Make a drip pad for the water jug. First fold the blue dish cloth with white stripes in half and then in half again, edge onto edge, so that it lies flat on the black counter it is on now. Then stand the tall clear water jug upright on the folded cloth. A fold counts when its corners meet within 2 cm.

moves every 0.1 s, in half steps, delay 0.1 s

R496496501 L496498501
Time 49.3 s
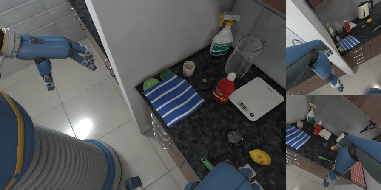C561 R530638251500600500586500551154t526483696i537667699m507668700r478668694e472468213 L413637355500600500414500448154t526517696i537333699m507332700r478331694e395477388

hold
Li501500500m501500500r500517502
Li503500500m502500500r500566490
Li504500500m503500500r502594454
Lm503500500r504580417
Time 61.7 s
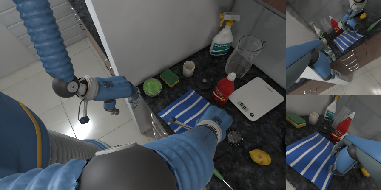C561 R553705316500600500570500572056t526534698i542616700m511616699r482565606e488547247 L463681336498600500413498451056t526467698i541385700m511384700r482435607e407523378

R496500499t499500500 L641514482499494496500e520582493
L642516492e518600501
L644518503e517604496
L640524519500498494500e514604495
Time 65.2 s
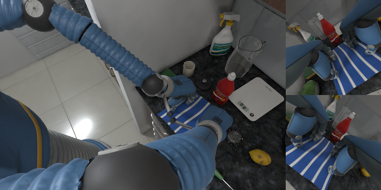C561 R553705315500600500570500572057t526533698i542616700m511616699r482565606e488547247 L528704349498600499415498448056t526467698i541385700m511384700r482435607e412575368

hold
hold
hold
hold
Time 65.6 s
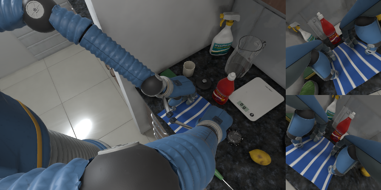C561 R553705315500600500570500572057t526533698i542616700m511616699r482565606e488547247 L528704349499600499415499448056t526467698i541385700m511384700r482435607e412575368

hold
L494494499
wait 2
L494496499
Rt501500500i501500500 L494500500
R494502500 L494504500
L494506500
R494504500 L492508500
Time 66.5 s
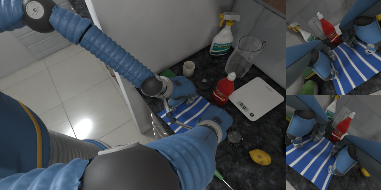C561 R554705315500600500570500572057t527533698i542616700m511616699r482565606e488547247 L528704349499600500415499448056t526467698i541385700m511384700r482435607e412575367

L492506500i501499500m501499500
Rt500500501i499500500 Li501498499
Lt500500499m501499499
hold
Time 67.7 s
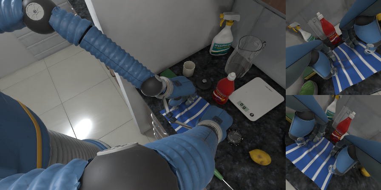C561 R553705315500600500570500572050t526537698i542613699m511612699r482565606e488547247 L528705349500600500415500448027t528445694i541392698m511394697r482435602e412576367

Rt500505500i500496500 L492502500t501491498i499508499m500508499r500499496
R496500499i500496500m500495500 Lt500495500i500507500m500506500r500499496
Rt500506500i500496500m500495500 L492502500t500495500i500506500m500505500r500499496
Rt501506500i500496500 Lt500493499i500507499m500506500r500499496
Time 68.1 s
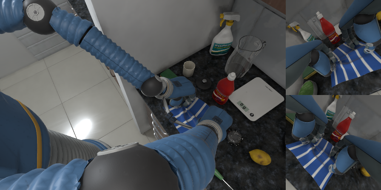C561 R553705315500600500570500572043t526539698i542609699m511606699r482565606e488547247 L528705349499600499415499448000t529428690i540405696m511406694r482434596e412576367

R498502500t501506500i500496500m500495500 Lt500491497i499508498m500507499r500499496
Rt501507499i500496500m500495500 Lt500490497i499510498m499507499r500498497
Rt500507499i500495500m500495500 Lt501489496i499511498m499507498
Ri500495500m500495500
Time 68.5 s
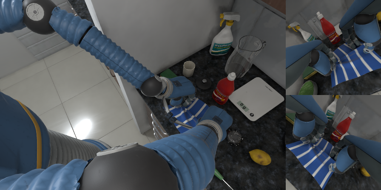C561 R553705315500600499570501572033t526543699i542605700m511600699r482565606e488547247 L528705349500600500415500448000t529428691i541406697m511410695r481433591e412576367

R496502499t500504500i499495500m500495500 Lt501487496i498511497m500507498r500499499
Rt500504500i499495500m500495500 L490504498t501486495i498511497m500507498
Rt500504500i500495500m500495500 Lt501485495i498512497
Rt500505500i500495500m500495500 Lt501485494i498513496m500508497
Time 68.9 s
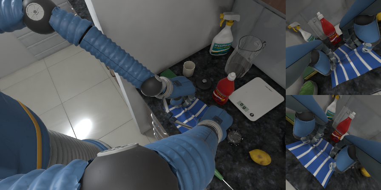C561 R553705316500600500570500572022t526548698i542599700m511594699r482565606e488547247 L528705349500600500415500448000t529428692i541407698m510412696r481431590e412576367

Rt500506500i500495500m500495500 Lt501484494m500509497
Rt500506500i500495500m500495500 Lt501483493i498513495m500509496
Rt500508499i500494500m500495500
Rt500508499i500494500m500495500 Li498514495
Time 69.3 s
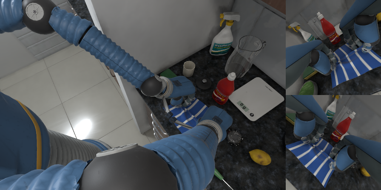C561 R553704315500600500570501572014t526551699i542594700m511588700r482565606e488547247 L528705349500600500415500448000t529429693i541408699m511413697r481431590e412576367

Rt500508499i499494500m500495500
Rt500505500i499494500m500496500
Rt500505500i500493500m500497500
Rt500505500i500493499
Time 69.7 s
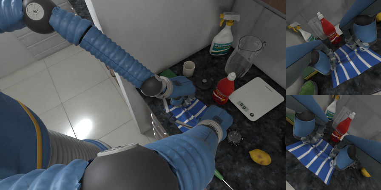C561 R554705316500600500570500572000t526559698i542587701m511582700r482565606e488547247 L528705349500600500415500448000t530429693i542408698m511413697r481431590e412576367

Rt500506500i500494499
Rt500506498i499495498m500496498
Rt501519494i497490496m499490495r500500496 Lt500482493m499510495
Rt503531488i495484494m498484492r500500495
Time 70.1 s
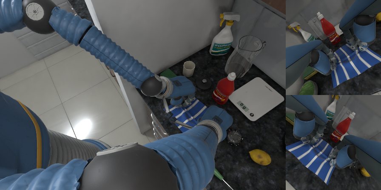C561 R554704316500600500570500572000t527561699i543582700m511583701r482565606e488547247 L528705349500600500415500448000t530429693i542408698m511413697r481431590e412576367

Rt503535486i495482493m498482491r500500495
Rr500500495
Rr500500495
Rt503535486r500501495
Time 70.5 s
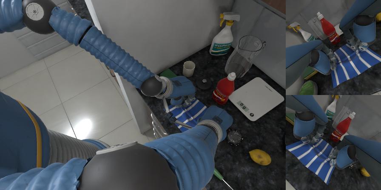C561 R554705315500600500570500571000t528562699i543581700m513581700r482565600e488547247 L528705349500600500415500448000t530429693i542408699m511413697r481431590e412576367

Rr500501496
Rr500501496
Rr500501496
Rr500501496
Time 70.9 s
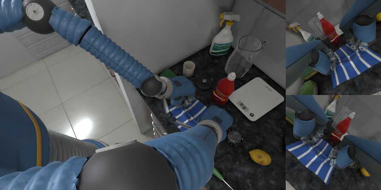C561 R554704315500600500570500571000t528562699i543581700m514581700r482566595e488547248 L528705349500600500415500448000t530429693i542408699m511413697r481431590e412576367

Rr500502497
hold
Rr499502499
hold
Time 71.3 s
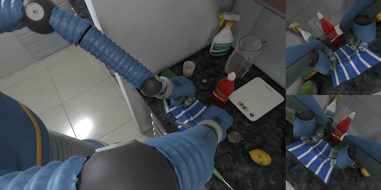C561 R554704315500600499570500571000t528562699i543581700m514581700r481569590e488547248 L528705349500600500415500448000t530429693i542408699m511413697r481431590e412576367

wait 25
R494500500 L490502500
R494498500 L490498500
R494494500 L492494500
R494488500 L492490500
R494482500 L494484500
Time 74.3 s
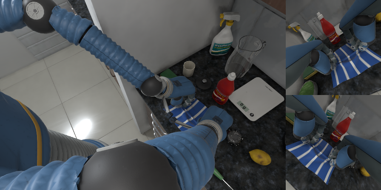C561 R554704315500600499570500571000t528561699i543581700m514581701r481569590e488546248 L528705349500600499415499448000t530428693i542408699m511413697r481431590e412576367

R494476499 L494476500
R494472500 L494468500
R496474501 L494466500
R495480503 L496474501
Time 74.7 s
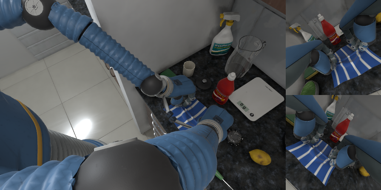C561 R553702315500600500570500571000t528561699i543581700m514581701r481569590e488544247 L528702349499600500415499448000t530428693i542408699m511413697r481431590e413573368

L496484501
hold
hold
hold
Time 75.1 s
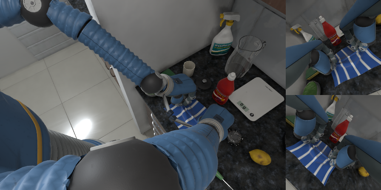C561 R553700315500600500570500571000t528561699i543581700m514581701r481569590e488542247 L528700349499600499415499448000t530428693i542408699m511413697r481431590e413571369

hold
hold
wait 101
R496466501503500495500 L496466501503500495500
R498436501506500491500t501530488i495486494m496486492 L496438501507500489500t500487495i497512496m499508497
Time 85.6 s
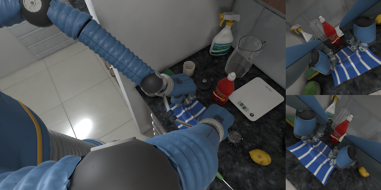C561 R553700315500600500570500571000t528561699i543581700m514581700r481569590e488542247 L528700349499600499415499448000t530428693i542408699m511413697r481431590e413571369

R498410501510500486500t501526490i496488495m496488493 L498412500512500486500t499491497i498510497m499506498e503458513
R498402501510498486500t501523492i496489496m497489494 L499406498512500486500t499494498i498509497m500505498e500462515
R500412502509498488500t501521493i497490496m498490495 L501412496511500488500t499495499i499508498e500472508
R504424501508498492500t501519494 L506424500508500492500t499496499i499507498m500503499
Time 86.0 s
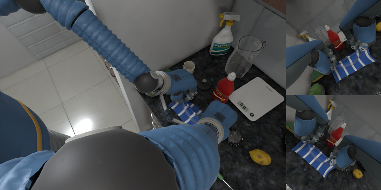C561 R554688315508600505570491571000t527561699i542581700m512581700r481569590e486532247 L529688349507600505415509448000t529429694i542408699m511413698r481431590e413562372

R506448501505500495500t501519494i497491497m498491496 L506446501505500495500t499497499
Rt501518494m499492496
Rt501517495i497492497
R496494501i498492497 Lt499497499
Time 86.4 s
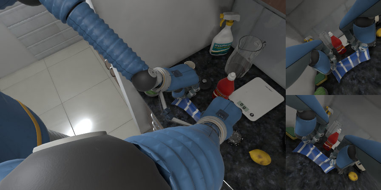C561 R556680315511599508569486571000t527561699i542581700m511581700r481569590e485525244 L531680349510599508415513448000t529430695i542409699m510414698r481431590e413556373

Rt501517495 Lm500502499
Rt501516495
Ri498492497 Li499505498
hold
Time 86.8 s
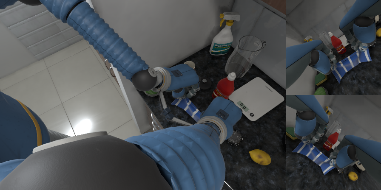C561 R555680315511599508569487571000t527561699i542581700m511581700r481569590e485525243 L531680349510599508415513448000t529431695i542409699m511414698r481431590e413556373

R496494501 L496496501
Lt499497499
hold
Rm499493496
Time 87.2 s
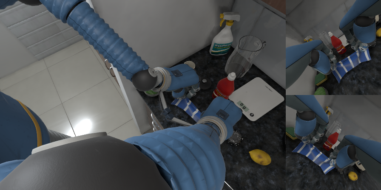C561 R556680315511599508569487571000t527561699i542581700m511581700r481569590e485525243 L531680349510599508415513448000t529431695i542410699m511414698r481431590e413556373

hold
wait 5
R497496503500500498500 L497496503500500498500
R509498513509500488500 L507498512509500488500e500536490
R517502521516500477500 L518502519518500478500e502558484
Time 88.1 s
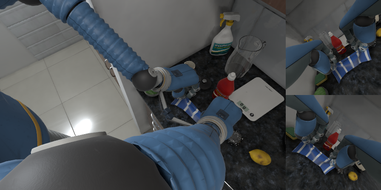C561 R556680315511599508569487571000t527561699i542581700m511582700r481569590e485525243 L531679349510599508415513448000t529431695i542410699m511414698r481431590e413556373

R509512513519500474500 L507512512519500474500e502564484
R492522498518500478500 L492522498516500477500e499566487
R473528483512500484500 L473528483513500483500e496564493
R461532476509500490500 L463532474509500488500e496564491
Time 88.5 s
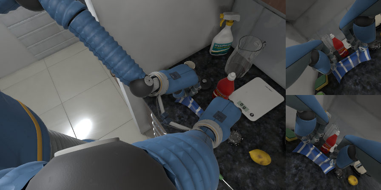C561 R558681318522596516567473569000t527561699i542581700m511582700r481569590e486530243 L533681351521596516417527450000t529431695i542410699m511414698r481431590e413561373

R456536470506500491500 L456536470506500491500
R454540468506500491500 L454540470506498491500
R453544465506500491500 L451544467508498492500e495564478
R452546463506498491500 L450546463508498492500e493578480
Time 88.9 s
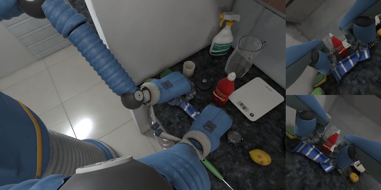C561 R553686314528594521565465568000t527561699i542581700m511582700r481569590e488535241 L528686347528594521419534452000t529431695i542410699m511414698r481431590e412567373

R452544463508498492500 L448546462509500490500e490578483
R451544465508500492500 L449546465509500490500e485580484
R453544465508500492500 L449544466509500490500e484582483
R451544467507500489500 L449544466506500491500e485582480
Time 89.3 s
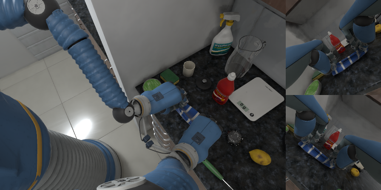C561 R546694308533591525563459566000t527561699i542581700m511582700r481569590e489543237 L521694342533591525422541453000t529431695i542410699m511414698r481431590e411577371

R451542465507500489500 L451544467507500489500e481584479
R453540467506500491500 L454542468507500489500e476586480
R465528475506500493500 L465532477
hold
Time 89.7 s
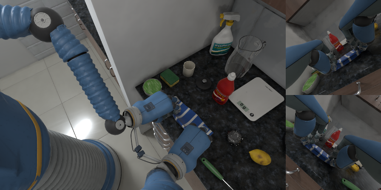C561 R539700303539588528560453564000t527561699i542581700m511582700r481569590e490553235 L514701336538588529424547455000t529431695i542410699m511414698r481431590e408589370

hold
hold
hold
R496494499t500515495i498493497 L496494501i499504499m500501500
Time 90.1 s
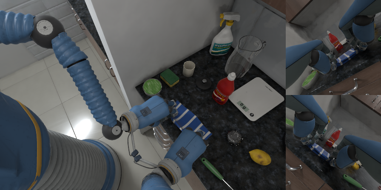C561 R537703301540586530559450563000t527561699i542581700m511582700r481569590e490556233 L512703335539587530425549456000t529431695i542410699m511414698r481431590e407593369

R494492499t500507497i499500499m500500498r501498504 L496490499t498504501i499500500m500496501r500502504
R492490498t499493499i500514502m500514500r501496510 L494488499t498516503i500491501m501487502r500504510
R492490498t499483499i501522500m500523500r501498510 L494488499t498524503i500485501m501481502r500501511
R492490498t499481500i500522499m499521500r500499509 L494488499t499521502r500502513
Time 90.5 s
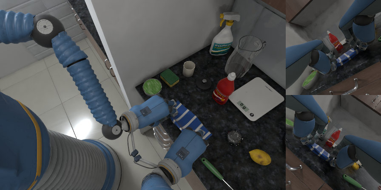C561 R537702301540587530560451563000t527562697i542585700m511585699r482567594e490556233 L512703335539587530425549456000t528435696i541408699m511410699r482433594e407593369

R492490498m500512500r500499508 L494490499m500492500
Rt500493501i499505500m500504500 L494494499t499509501
Ri499501500 Lt499507501
R498496501t500496501 Lt499507501
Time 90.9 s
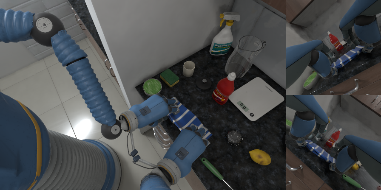C561 R536701301540587530560451563034t526546697i542606700m511606699r482565606e490555233 L511701334539587530425549455032t527453697i542395700m511395699r482435607e407592370

hold
Lt500506501
Lt500506501
R489490495t501486501i500509500m500509500 L491496496
R477476484t501483501i500510500m500510500 L482490489t500506501
R472454481494500507500t501482501 L473482483
